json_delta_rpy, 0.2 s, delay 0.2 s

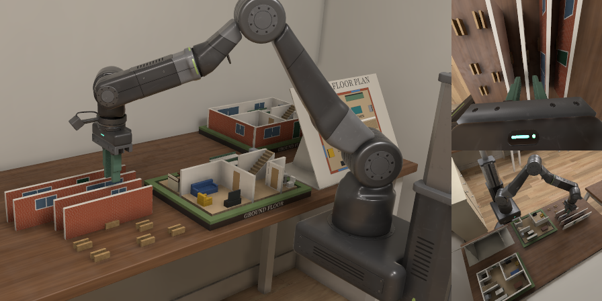R 466 470 907, 1 0 -100, 100 -1 1, 24. Base. Camera -667 1121 1460, 70 -63 -35, -65 -76 6

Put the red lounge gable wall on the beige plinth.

{"arm": {"position": {"x": -1.3, "y": 0.4, "z": -16.9}}}
